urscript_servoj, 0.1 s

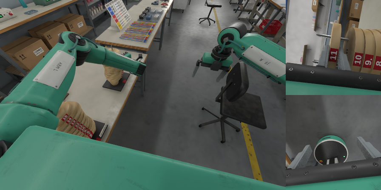R joints 82 41 -75 98 -94 101 -120, 611 -210 1054, 0 1 -100, -9 -100 0, 110. L joints 90 19 -131 72 -152 107 40, 763 345 997, 45 89 1, 0 1 -100, 20. Torso joints 674. Base. Camera 130 16 1456, 59 13 -80, 22 -98 0
servoj([1.4352, 0.7166, -1.3016, 1.7029, -1.6489, 1.7565, -2.0912]) # right
rq_move(0) # right
servoj([1.5764, 0.3297, -2.2801, 1.2603, -2.6536, 1.8695, 0.6955]) # left
rq_move(209) # left
set_torso([0.674])
set_base([0.000, 0.000, 0.0000])

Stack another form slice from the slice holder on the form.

servoj([1.5510, 0.3210, -2.2837, 1.2385, -2.6617, 1.8578, 0.7082]) # left
rq_move(255) # left
